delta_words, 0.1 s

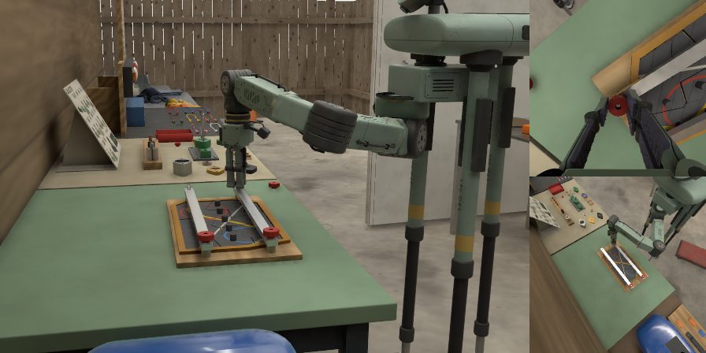R -66 365 1548, 0 100 0, -39 0 -92, 28. Base. Camera 428, 0 22 97, 100 0 0

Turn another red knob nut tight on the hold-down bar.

R left 1 away 1 cw 27 close 10 B500500500
